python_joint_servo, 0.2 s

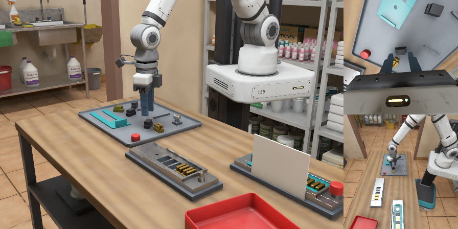R joints 72 36 110 0 34 -127, 219 -479 942, 0 0 -100, -82 57 0, 37. Torso joints 580. Base. Camera 1274 -756 1316, -89 30 -34, 32 95 0
arm.servo_j([1.250, 0.631, 1.918, 0.005, 0.593, -2.216])
arm.gripper.move(0.037)
torso.move(0.580)
base.move(0.000, 0.000, 0.000)

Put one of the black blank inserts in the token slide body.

arm.servo_j([1.248, 0.665, 1.918, 0.005, 0.560, -2.212])
